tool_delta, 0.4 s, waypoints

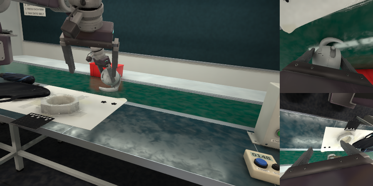R -129 101 508, -6 85 52, -100 -2 -8, 110. L -174 257 1060, 31 91 27, -67 2 74, 92. Camera 335, 3 30 95, 100 -9 0

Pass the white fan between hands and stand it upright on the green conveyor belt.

R500500500 L500500500501500500518
